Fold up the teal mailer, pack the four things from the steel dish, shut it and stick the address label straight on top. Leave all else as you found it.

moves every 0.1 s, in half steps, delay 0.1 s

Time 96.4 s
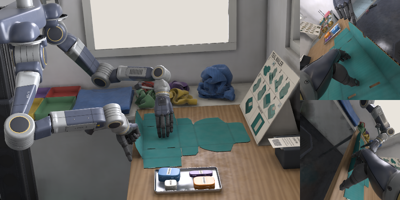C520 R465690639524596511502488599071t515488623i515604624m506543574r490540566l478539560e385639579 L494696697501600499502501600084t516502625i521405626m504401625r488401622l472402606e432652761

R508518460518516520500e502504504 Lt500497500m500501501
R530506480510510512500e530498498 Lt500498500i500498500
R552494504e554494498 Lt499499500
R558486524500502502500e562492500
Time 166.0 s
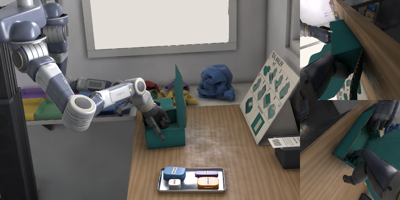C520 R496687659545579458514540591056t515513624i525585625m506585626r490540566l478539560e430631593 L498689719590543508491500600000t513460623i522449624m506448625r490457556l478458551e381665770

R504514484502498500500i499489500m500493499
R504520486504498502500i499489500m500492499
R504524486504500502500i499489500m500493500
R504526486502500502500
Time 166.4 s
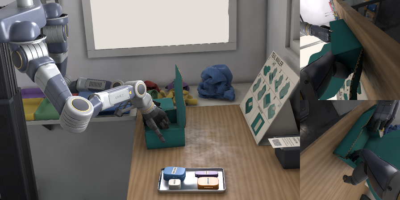C520 R497688659546580461512537592054t515513624i524583625m506582625r490540566l478539560e428632592 L498689719590543508491500600000t513460623i522449624m506448625r490457556l478458551e381665770

R502524486
hold
Ri499497500
Rm500500501r500500504
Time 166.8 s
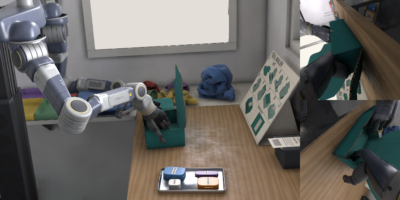C520 R497690659547581464511535593048t515513624i524577625m506577625r490540563l478539560e427633592 L498689719590543509490500600000t513460623i522449624m506448625r490457556l478458551e381665770

R500522482i499498500m500501500
R500526482i499499500m500502500r500500505
R500530482e498502498
R500530482i500499500m500502500
Ri501500500r500499508
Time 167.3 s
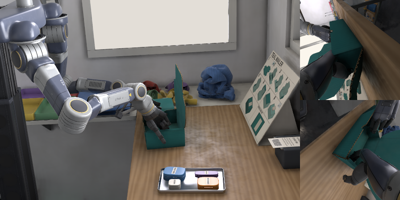C520 R497690659548580464512535593049t515514624i523577625m506579625r490540561l478539560e428633591 L498689719590543509490500600000t513460623i522449624m506448625r490457556l478458551e381665770

R498528482i500501500
Ri500501500r500499509
Rr500500508
Rr500501509
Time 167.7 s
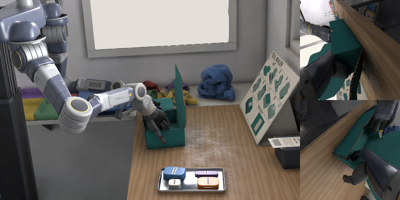C520 R497690659548580464512535593051t515514624i523579625m506580625r490539562l478539560e428633591 L498689719590543509490500600000t513460623i522449624m506448625r490457556l478458551e381665770

Ri501500500
Rr501501510
R500524484
R498518484r500501511
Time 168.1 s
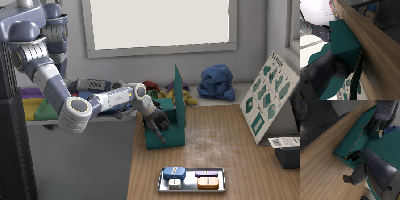C520 R497690659548580464512535593051t515514624i524580625m506580625r490539563l478539560e428633591 L498689719590543509490500600000t513460623i522449624m506448625r490457556l478458551e381665770

R498512486496502504500
R500508488494504504500i499499500r499502509
R502504490
R502498492
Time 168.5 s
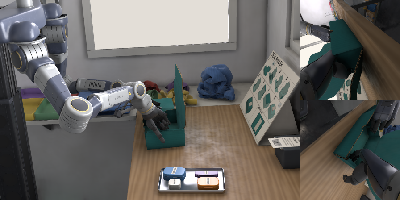C520 R496689659547580462513537592053t515514624i524582625m506582625r490539568l478539560e428632591 L498689718590543509491500600000t513460623i522449624m506448625r490457556l478458551e381665770

R502494494496502502500r500501506
R502490498i500496500m500498500r500501505
R500492500498502502500r500501502
Rm500498500
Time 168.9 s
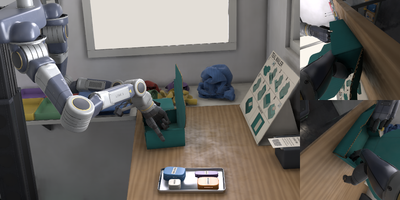C520 R497687658546579460513538591053t515514624i524581625m506581625r490541575l478539560e429631592 L498689718590543508491500600000t513460623i522449624m506448625r490457556l478458551e381665770

Rm500498500r500500498
Rr500500497
Rr500499495
L500510500502502490500
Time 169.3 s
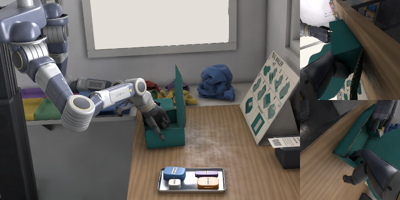C520 R497687658545579460513539591052t515514624i524580626m506580625r490541572l479539560e430631592 L498689718590543508491500600000t513460623i522449624m506449625r490457556l478458551e381665771

L500508500502502488500
Rr500500498 L500508500504502488500
R500500500r500500498 L500510500
Rr500500498
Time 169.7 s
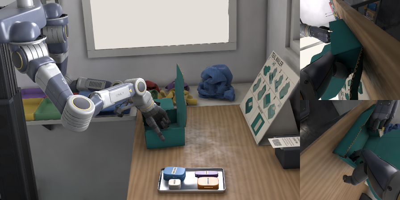C520 R496687658545580460513539591052t515514624i524580626m506580625r490540569l479539560e430631592 L499688718591541508491500600000t514460623i522449624m506448625r490457556l478458551e381664772

Rr500500498 L500512500502502492500
Rr500500498
hold
R500500496m499498499
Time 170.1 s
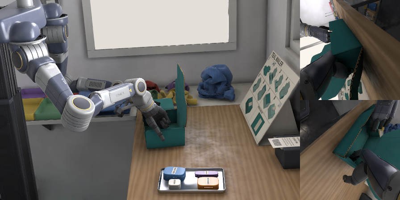C520 R496687658545580460513539591052t515514624i524580626m506580625r490540566l478539560e430631592 L499688719591541508491500600000t514460623i522449624m506448625r490457556l478458551e381665772

R500500490
R502504488
R502508490
R502510492500500500500
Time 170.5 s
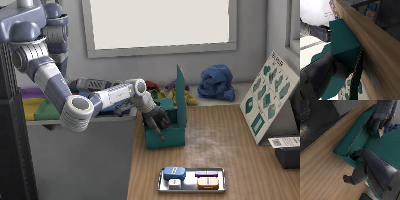C520 R496687657545580460513538592054t515514624i524582625m506582625r490540566l478539560e429631591 L499688719591541508491500600000t513460623i522449624m506448625r490457556l478458551e381665772

R502512494i499495500m500496500
R502516494m500496500
R502518494
R502522492498500500500i500495499m501496500
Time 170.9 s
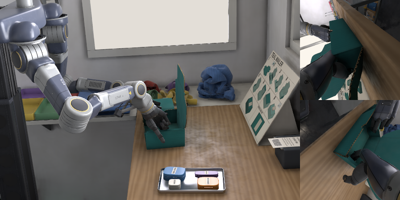C520 R497688657546580461512537592052t515514624i523581625m506581625r490540565l478539560e428632591 L499688719591541509490500600000t513460623i522449624m506448625r490457556l478458551e381665771

R502526492r500500502
R500524490m500497501
R500522490498502504500i500497500m500498501
Ri500498500
